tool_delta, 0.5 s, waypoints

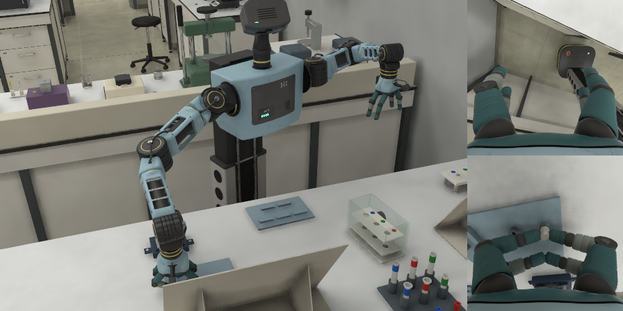R -196 973 1044, -1 99 14, -99 0 -11, 7, tips 19 -12 108, 19 11 108, -19 6 105, -19 -7 105. L 535 777 1732, 0 100 0, -81 0 -59, 112, tips 19 66 131, 19 -66 131, -19 -66 131, -19 66 131. Base. Camera 988, -2 48 88, 100 4 0

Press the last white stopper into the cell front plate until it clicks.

R497500487500500500493t500505498i500493495m500497498r500503498 L500499500500500500500 B500500500
